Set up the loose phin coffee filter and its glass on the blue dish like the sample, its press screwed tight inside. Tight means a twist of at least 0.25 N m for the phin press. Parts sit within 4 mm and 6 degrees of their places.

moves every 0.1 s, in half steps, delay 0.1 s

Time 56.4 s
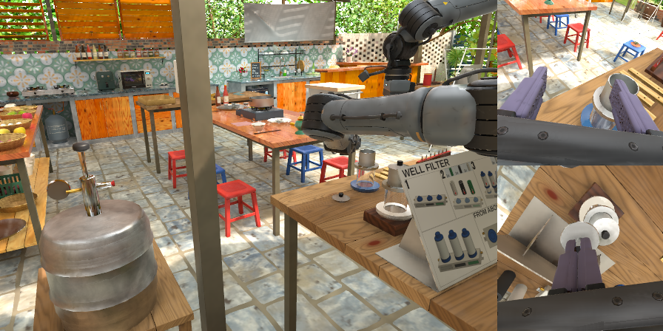C519 R605557496500600501518499598005e679471496 L593588571526526593596500473078e544539443

B496492472
B498495482
hold
hold
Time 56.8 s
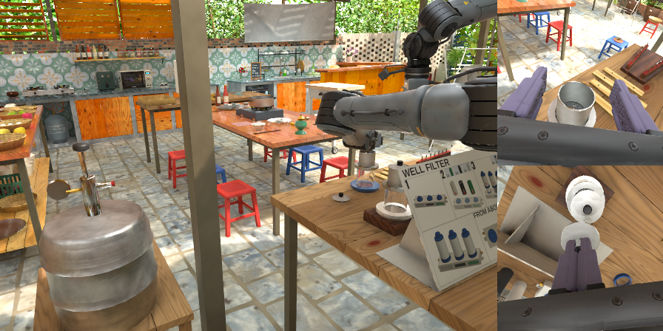C519 R618557500500600501527499596005e692470493 L613588575534526590594500465078e553539453

hold
hold
hold
hold
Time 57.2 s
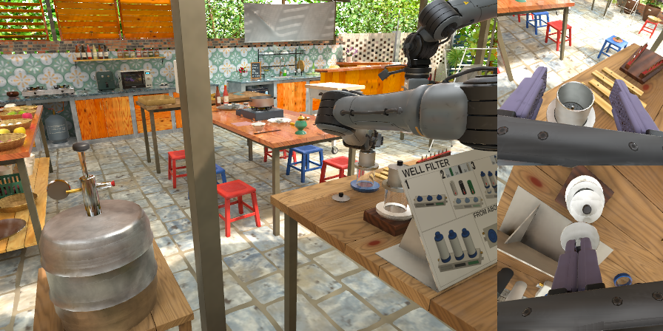C519 R618557500500600501527499596005e692470493 L613588575534526590593500465078e553539453

hold
L503522505
L506542513
L509550516500502500500
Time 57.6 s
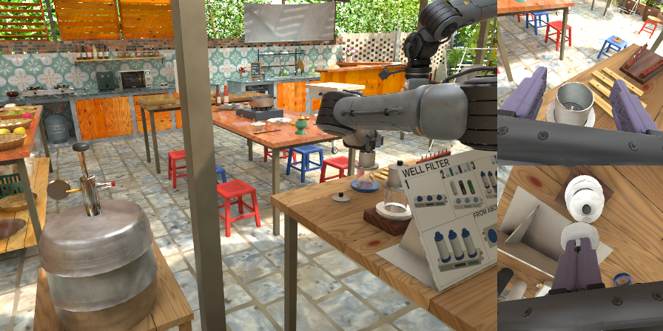C519 R618557500500600501527499596005e692470493 L613590576534526590593500464078e554540454

L507546519
L506542522
L510540522
L509536520
